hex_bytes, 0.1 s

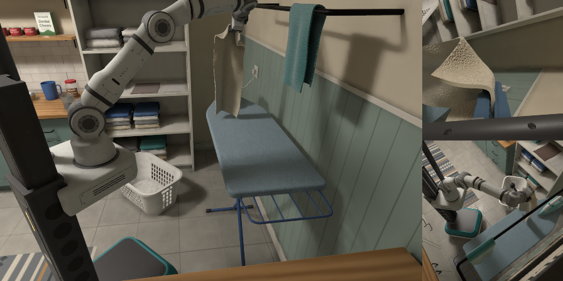R 97 125 1316, -18 54 82, 4 -83 56, 3. Camera 1481, 0 48 87, 100 0 0

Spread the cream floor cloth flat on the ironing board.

80B7AF7858217FB7EAFE2
